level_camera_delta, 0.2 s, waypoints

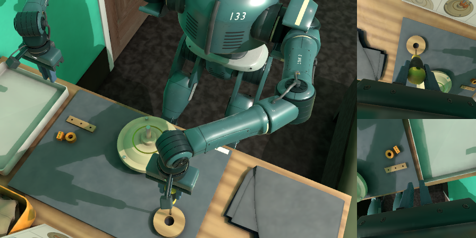R -351 919 749, 0 100 0, -90 0 43, 15. L 16 893 378, -1 100 -1, -93 0 37, 31. Base. Camera 1104, 3 83 55, 100 -4 0

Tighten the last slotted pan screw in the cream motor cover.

R500500500 L501473518500505499469
